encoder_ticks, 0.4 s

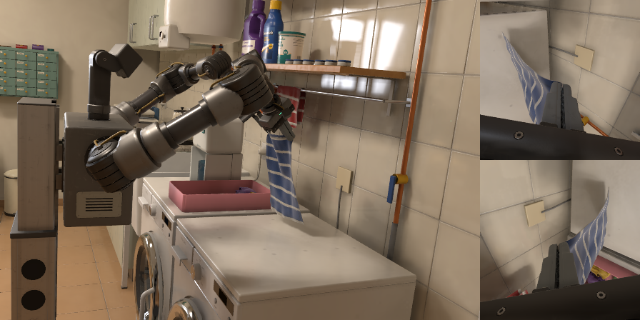R joints 126 18 -90 90 -76 -3 58, 641 -76 1190, 67 22 -71, -68 -22 -70, 2. L joints 126 21 -90 92 -77 -4 59, 641 103 1190, 68 -19 -71, 69 -19 70, 2. Torso joints 637. Base. Camera -55 -1429 1375, 36 92 -18, 93 -35 8
3477,2258,1024,3074,1187,2012,2703,2,3480,2288,1023,3094,1169,2008,2716,2,637,0,0,2048

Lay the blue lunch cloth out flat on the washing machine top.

3571,2231,943,3078,1168,2168,2784,1,3570,2241,947,3083,1160,2167,2785,0,636,0,0,2048
